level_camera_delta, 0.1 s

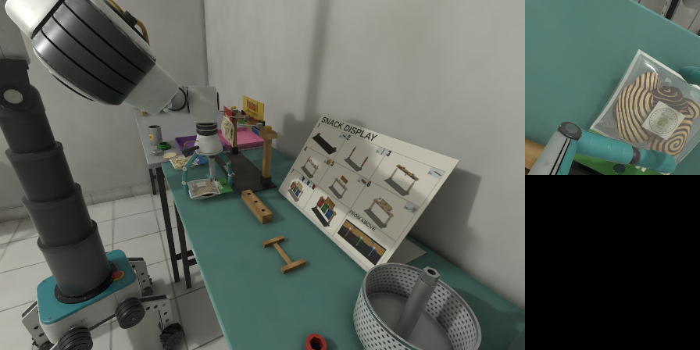R -146 414 679, 1 100 1, -40 0 92, 130, tips 0 53 155, 70 40 199, -70 39 199. Base. Camera 441, 2 45 89, 100 -4 0

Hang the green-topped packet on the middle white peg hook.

R501471506507500486485t500500500i485498502m515498502 B500500500
